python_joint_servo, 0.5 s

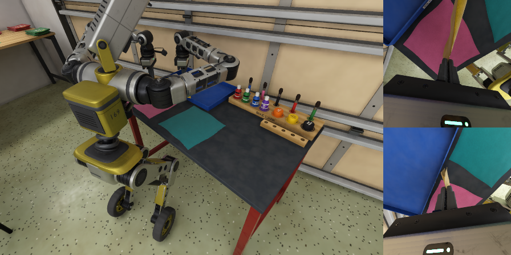R joints 95 39 -79 110 98 -102 -37, 398 -131 166, 0 0 -100, -94 -33 0, 2. L joints 111 24 -94 114 -71 87 18, 338 39 166, 0 0 -100, -94 -33 0, 2. Torso joints 254. Base. Camera -443 -585 648, 67 34 -66, 42 -90 -3
right.servo_j([1.653, 0.673, -1.379, 1.912, 1.717, -1.778, -0.648])
right.gripper.move(0.002)
left.servo_j([1.930, 0.424, -1.641, 1.991, -1.238, 1.511, 0.310])
left.gripper.move(0.002)
torso.move(0.254)
base.move(0.000, 0.000, 0.000)

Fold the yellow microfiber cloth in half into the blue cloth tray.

right.gripper.move(0.004)
left.gripper.move(0.004)
